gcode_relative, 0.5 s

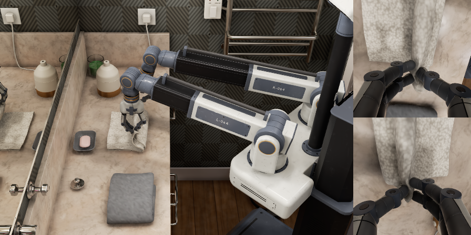R 685 232 96, 23 15 -96, 67 69 27, 1, tips 0 -13 145, 12 4 146, -12 5 146. L 555 379 103, 1 1 -100, -70 -71 -2, 0, tips 0 14 145, 12 -3 146, -12 -3 146. Camera -540 1280 1308, 53 -56 -63, -72 -70 1

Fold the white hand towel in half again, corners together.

T1 G91 G1 X39.1 Y30.4 Z-31.7 A8.8 B-9.8 C1.4 S0.0
T2 G91 G1 X32.2 Y21.9 Z-34.1 A8.0 B-8.3 C0.3 S0.0
